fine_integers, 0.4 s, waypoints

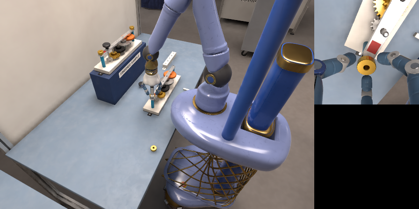R 361 18 125, 0 0 -100, -100 1 0, 38, tips 0 -27 146, 23 13 147, -23 14 146. Base. Camera -8 682 822, 32 -62 -71, -89 -45 0
36085,1775,12471,22032,-22325,13,3790,0,-2684,14645,2330,1337,14692,-2338,1379,14633,0,0,0

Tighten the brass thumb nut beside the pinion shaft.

36104,1728,12466,21710,-22645,11,2948,0,-2234,14645,1830,1037,14692,-1988,1179,14633,-3,-6,-1
